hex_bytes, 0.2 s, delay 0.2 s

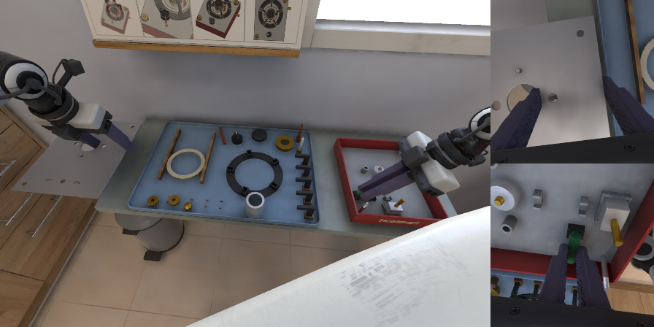R 306 476 283, -47 88 4, -8 0 -100, 13. L -351 428 394, 3 95 31, 99 0 -10, 81. Base. Head -20 52. Camera 518, 0 79 62, 100 0 0

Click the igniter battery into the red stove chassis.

8137FB829800800800FFC800800800800800800713800800800800800
